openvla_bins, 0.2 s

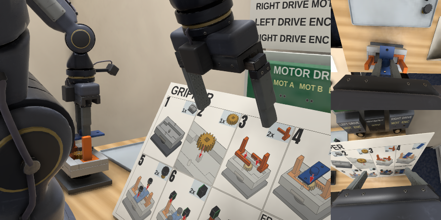R 93 -3 507, 32 83 46, 61 19 -77, 110. L -203 49 907, -1 97 22, 56 19 -81, 23. Base. Camera 379, 1 -98 -22

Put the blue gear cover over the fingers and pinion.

128 128 128 128 128 128 255 124 135 127 128 128 128 1 128 128 128
